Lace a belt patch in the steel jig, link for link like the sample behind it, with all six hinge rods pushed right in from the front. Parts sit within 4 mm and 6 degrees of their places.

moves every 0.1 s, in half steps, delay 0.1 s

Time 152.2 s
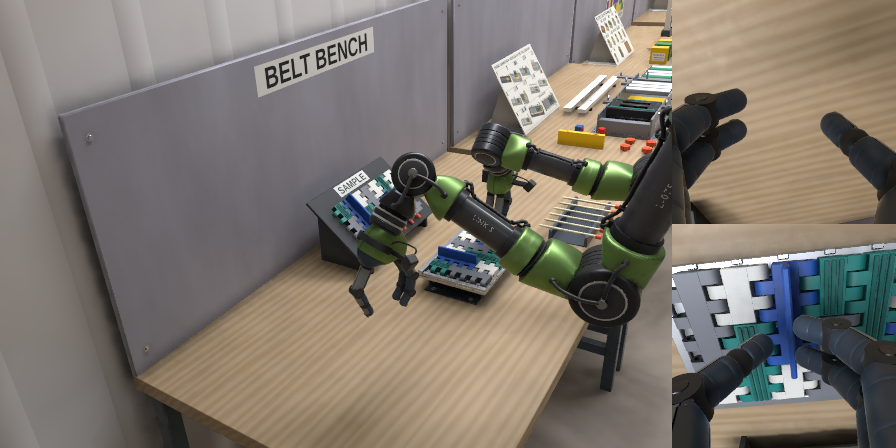C527 R587674589499600499441499419014t500484646i512515647m488515647e655634541 L508654480500600501413500451050t500534646i512467647m488467647e593635452

R626494539
R637500544
R643508546
R645520546502500499500
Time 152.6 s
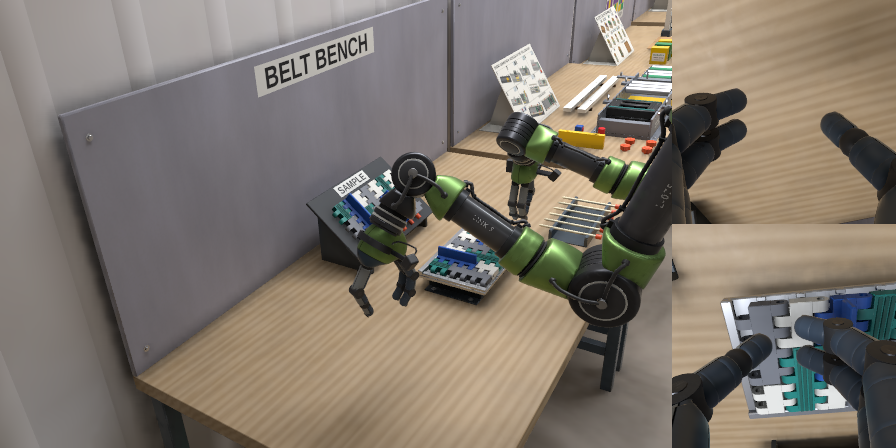C527 R604672595499600499442498418016t500483646i512516647m488516647e667637538 L508654480500600501413500451050t500534646i512467647m488467647e593635452

R643540546
R640560543
R626574539
R607576532
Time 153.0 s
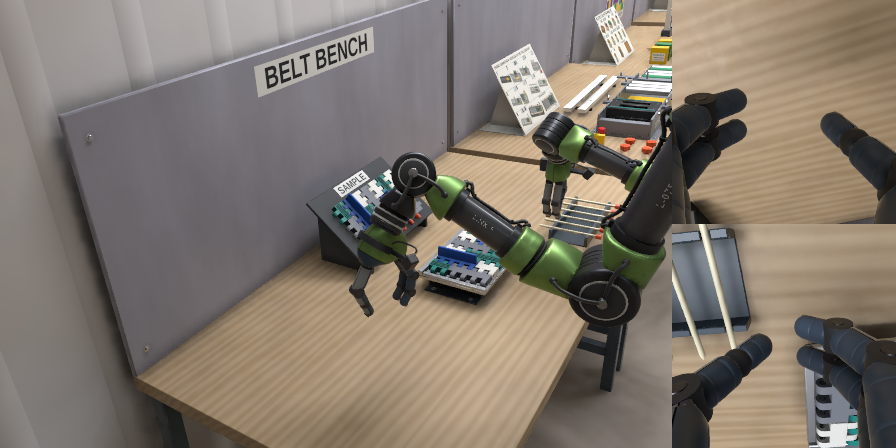C527 R627678603499600499442499418016t500483646i512516647m488516647e679638531 L508654480500600501413500451050t500534646i512467647m488467647e593634452

R577562522502500499500
R548542513
R525522507
hold
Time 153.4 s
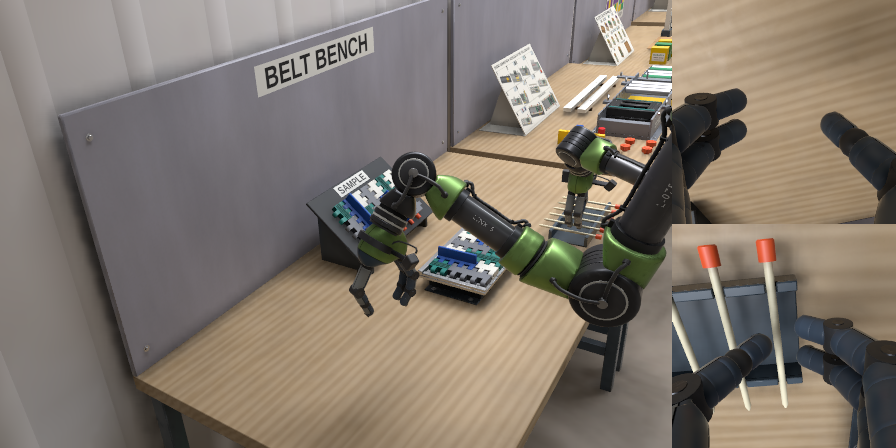C527 R641688608499600499442499418016t500483646i512516647m488516647e684638525 L508654480500600501413500451050t500534646i512467647m488467647e593634452

hold
hold
hold
R501504498
R501510498
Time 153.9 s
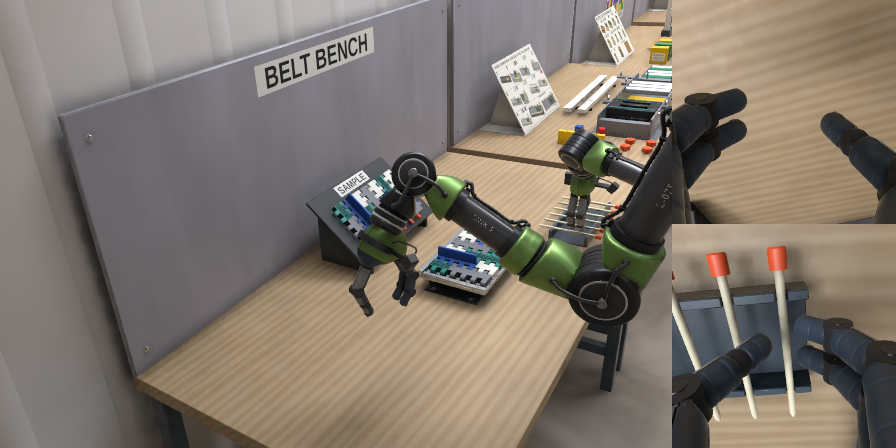C527 R643690608500600500442500418016t500483646i512516647m488516647e684638524 L508654480500600501413500451050t500534646i512467647m488467647e593634452

R500518500
R500524500
R500524500
R501522498t500505500i500496500m500496500
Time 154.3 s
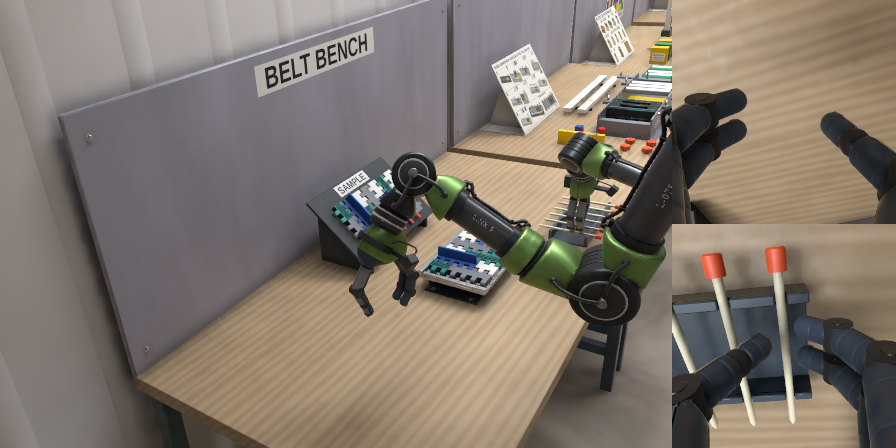C527 R643692608500600500442500418016t500483646i512516647m488516647e684638524 L508654480500600501413500451050t500534646i512467647m488467647e593634452

R501518498t500506500i500495500m500495500
R502512499t500506500i500495500m500495500
Rt500506500i500495500m500495500
Rt500506500i500495500m500495500
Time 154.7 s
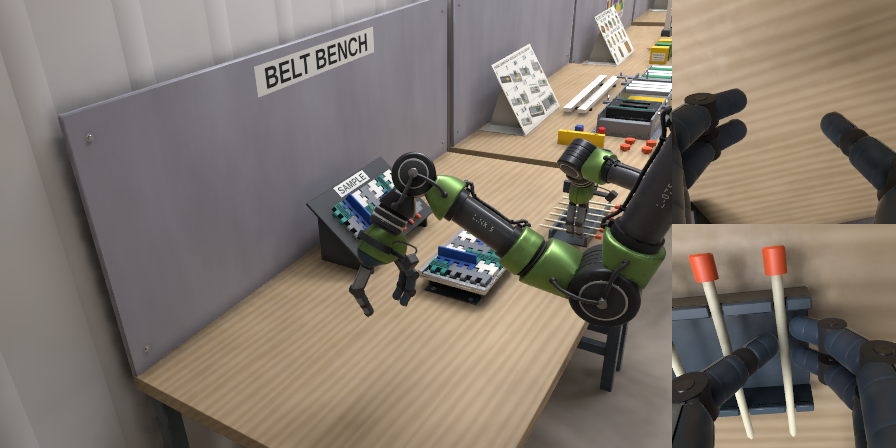C527 R643695608500600500442500418006t500488646i512512647m488512647e684638524 L508654480500600501413500451050t500534646i512467647m488467647e593634452

Rt500503498i500498499m500498499
Rt500509495i500493496m500493496
Rt500514492i500489494m500489494
R500500500t500516492i500487494m500488494
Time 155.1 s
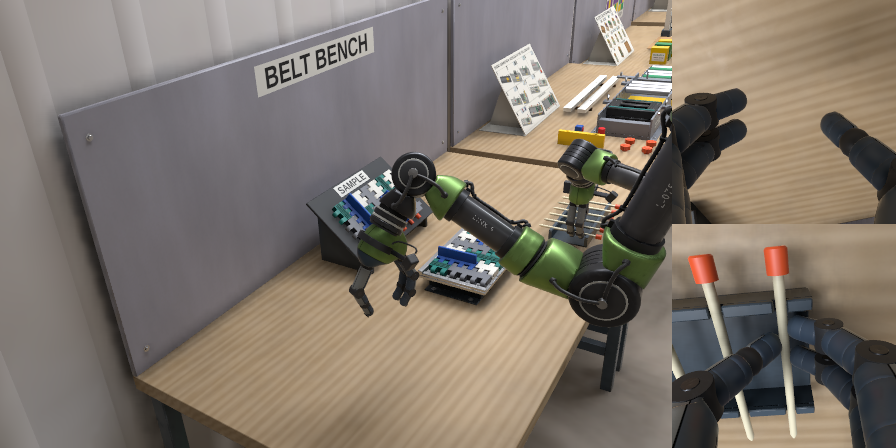C527 R643696608500600500442500418003t500490646i512510647m488510647e684638524 L508654480500600501413500451050t500534646i512467647m488467647e593634452

Rt500515493i500488495m500488495
Rt500514493
R501492498
R499480496
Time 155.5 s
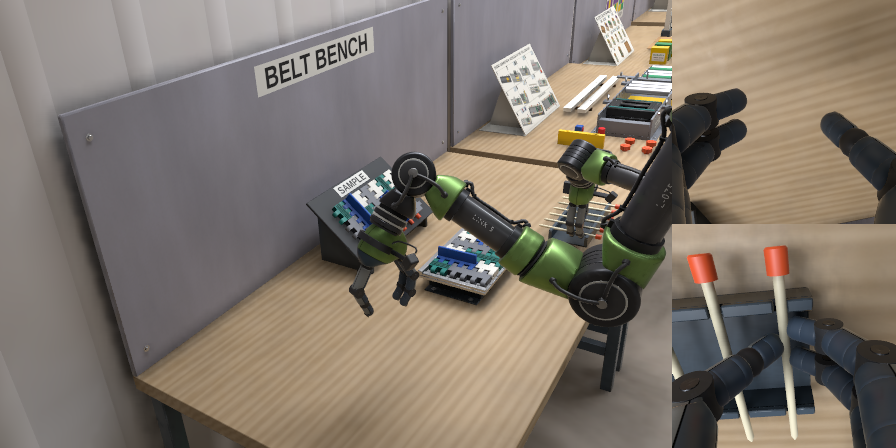C527 R643696608500600500442500418001t500492645i512510646m488510646e684638524 L508654480500600501413500451050t500534646i512467647m488467647e593634452

R494456484
R483432469495500503500
R462412438490500506500
R445404409487500509500
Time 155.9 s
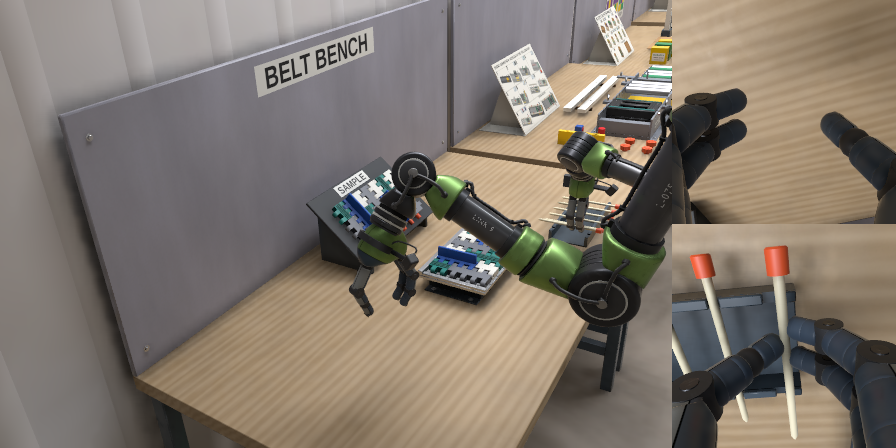C527 R641688606499600499442499418001t500492645i512510646m488510646e685638524 L508654480500600501413500451050t500534646i512467647m488467647e593634452

R430410382482500512500
R423424368480500513500
R419448361479500515500
R417470360479500515500
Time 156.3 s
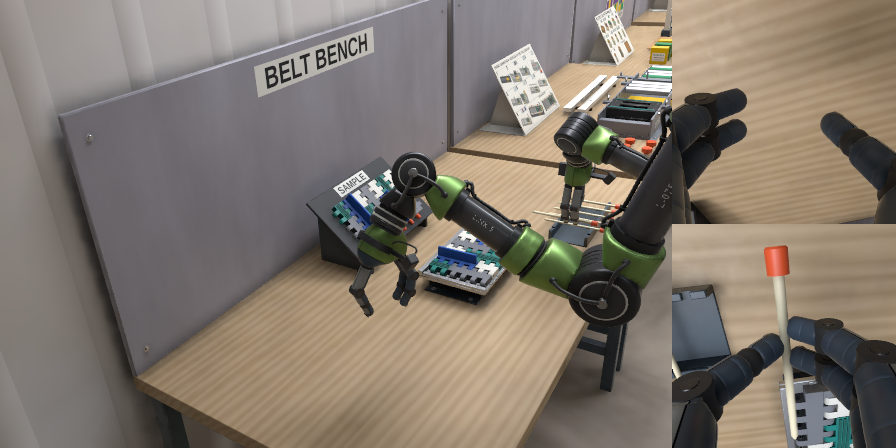C527 R631676590494600492442490419001t500492645i512510646m488510646e687638523 L508654480500600501413500451050t500534646i512467647m488467647e593634452

R415486358480498520500
R415496358482496522500
R417504358481494524500
R419512361479496524500
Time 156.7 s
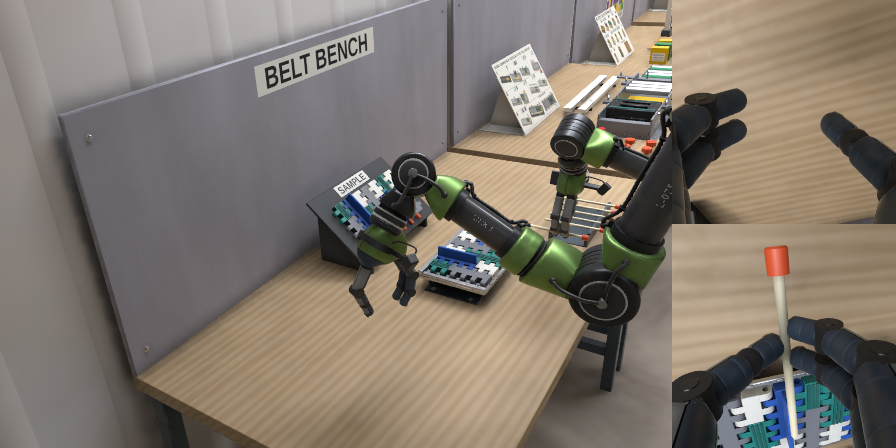C527 R615672564483597482445475420001t500492645i512510646m488510646e690638525 L508654480500600501413500451050t500534646i512467647m488467647e593634452

R421534366477498517500
R425558377475502508500
R441578402479504503500
R458584431484504500500
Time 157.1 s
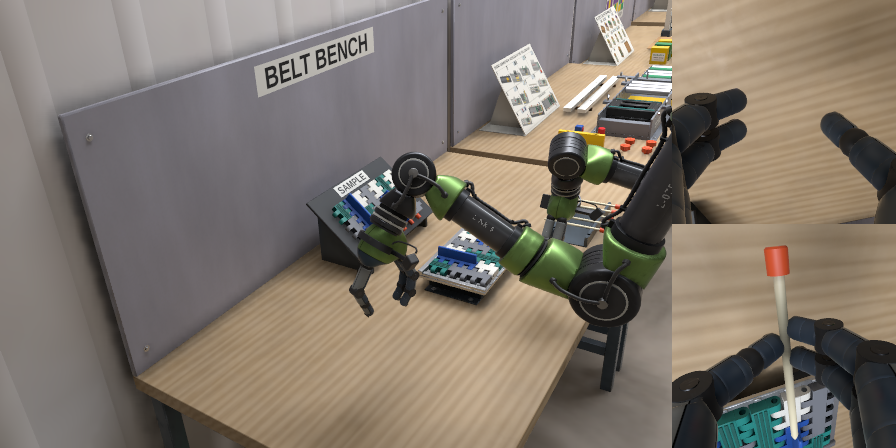C527 R604676545476593472449463422001t500492645i512510646m488510646e690638527 L508654480500600501413500451050t500534646i512467647m488467647e593634452

R477570461
R492550481
R500526494
hold
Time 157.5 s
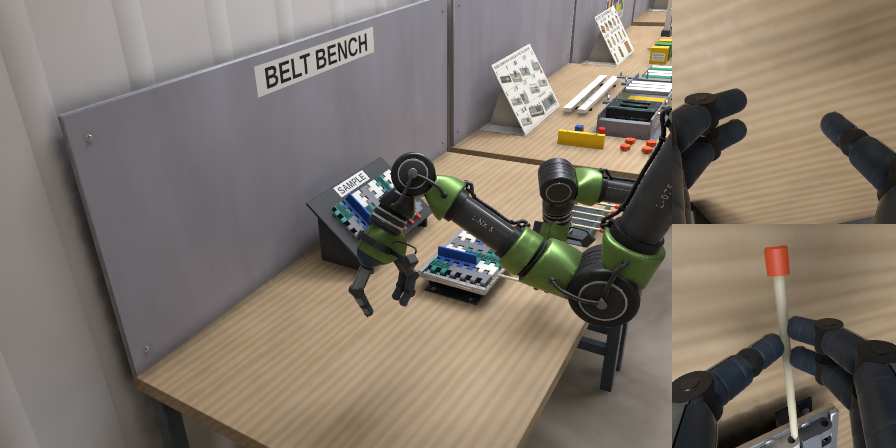C527 R598689536476591466447458426001t500492645i512510646m488510646e688638529 L508654480500600501413500451050t500534646i512467647m488467647e593634452

hold
hold
hold
R495502505
R489504510
